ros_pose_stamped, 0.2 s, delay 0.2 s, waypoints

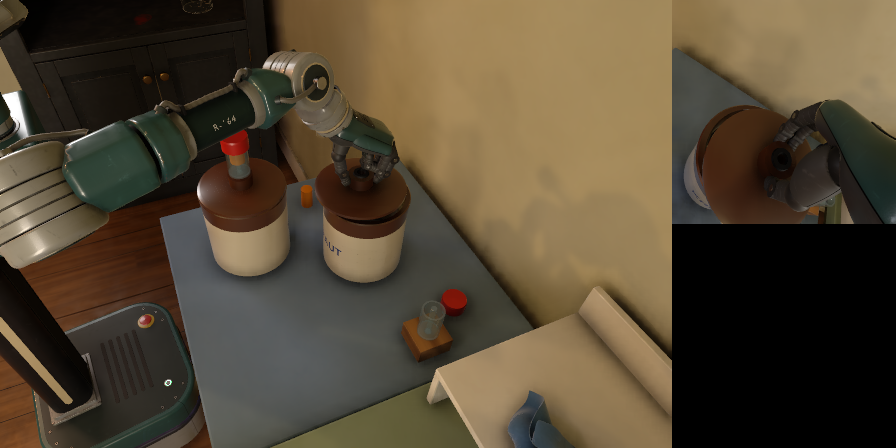R 543 -351 977, -1 0 -100, 98 -18 -1, 34, tips 15 22 124, 25 71 125, 6 71 125, -10 43 56, -22 42 51. Camera 200 -848 1491, 35 59 -72, 87 -50 1
pose: {position: {x: 0.5434, y: -0.3510, z: 0.9771}, orientation: {x: -0.767, y: -0.641, z: 0.002, w: 0.003}}
gripper: {position: 0.0339}
thumb: {thumb_x: 0.0154, thumb_y: 0.0220, thumb_z: 0.1241}
index: {index_x: 0.0245, index_y: 0.0712, index_z: 0.1252}
middle: {middle_x: 0.0063, middle_y: 0.0707, middle_z: 0.1254}
ring: {ring_x: -0.0101, ring_y: 0.0429, ring_z: 0.0559}
little: {little_x: -0.0218, little_y: 0.0416, little_z: 0.0510}

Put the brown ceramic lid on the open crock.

pose: {position: {x: 0.5642, y: -0.3403, z: 0.9741}, orientation: {x: -0.768, y: -0.640, z: -0.001, w: 0.003}}
gripper: {position: 0.0193}
thumb: {thumb_x: 0.0160, thumb_y: 0.0390, thumb_z: 0.1200}
index: {index_x: 0.0231, index_y: 0.0625, index_z: 0.1232}
middle: {middle_x: 0.0062, middle_y: 0.0619, middle_z: 0.1225}
ring: {ring_x: -0.0102, ring_y: 0.0432, ring_z: 0.0557}
little: {little_x: -0.0214, little_y: 0.0416, little_z: 0.0510}
